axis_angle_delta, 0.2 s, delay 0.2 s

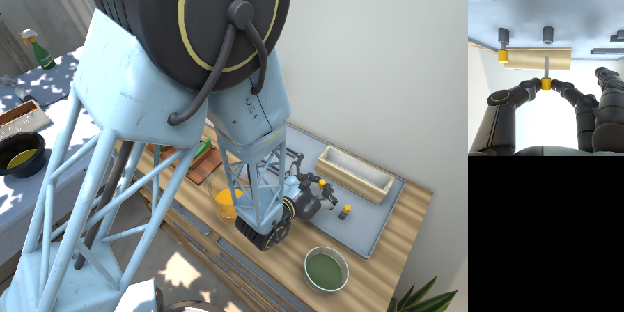R 330 -583 113, 43 -81 -41, 89 46 0, 12, tips 0 -19 175, 30 97 175, 0 17 177, -30 95 176. Base. Camera -10 -265 756, 62 -13 -78, -25 -97 -4

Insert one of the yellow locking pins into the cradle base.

position: 0.0 0.0 0.5; gripper: 0.0; thumb: 0.0 1.8 -0.8; index: 0.0 -0.1 0.1; middle: 0.0 -2.7 -1.3; ring: 0.0 0.1 -0.1
base: 0.0 0.0 0.0
